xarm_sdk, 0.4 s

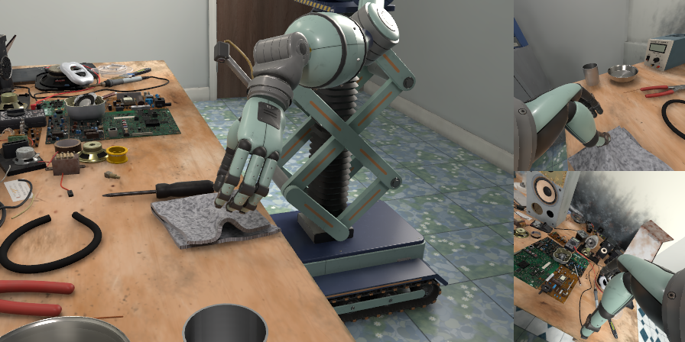R 506 30 278, 0 0 -100, 100 0 0, 96, tips 15 -12 123, 21 106 124, 4 106 125, -13 107 122. L 562 813 81, 45 -1 -90, -12 -99 -5, 40, tips 15 -20 125, 21 -74 126, 4 -75 125, -13 -75 121. Camera 721 1451 404, -28 -87 -41, -95 30 2
right.set_servo_cartesian([505.7, 30.3, 277.8, -180.0, 0.0, 90.0])
right.set_gripper_position(850)
right.move_thumb(14.9, -12.0, 123.1)
right.move_index(21.1, 105.6, 124.2)
right.move_middle(3.9, 106.3, 125.3)
right.move_ring(-12.6, 106.7, 121.6)
left.set_servo_cartesian([561.8, 812.9, 81.0, -176.8, -26.3, -8.2])
left.set_gripper_position(354)
left.move_thumb(15.2, -19.5, 124.6)
left.move_index(20.7, -74.2, 125.6)
left.move_middle(4.1, -74.8, 125.4)
left.move_ring(-12.8, -74.5, 121.4)

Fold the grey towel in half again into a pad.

right.set_servo_cartesian([505.8, 30.5, 277.7, -180.0, 0.0, 90.0])
left.set_servo_cartesian([548.3, 810.7, 94.8, -174.9, -18.9, -24.4])
left.set_gripper_position(355)
left.move_thumb(15.0, -19.0, 124.7)
left.move_index(20.5, -74.9, 125.7)
left.move_middle(3.8, -75.5, 125.1)
left.move_ring(-13.0, -74.2, 121.6)
